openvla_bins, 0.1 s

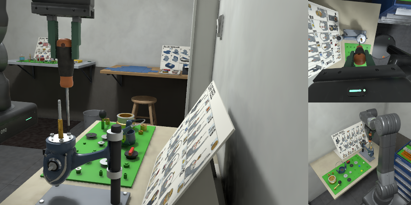R -184 -103 534, -5 98 21, -100 -5 -3, 31. Base. Camera 373, 5 -97 -25

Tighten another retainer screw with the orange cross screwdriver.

129 128 128 130 84 117 1 128 128 128
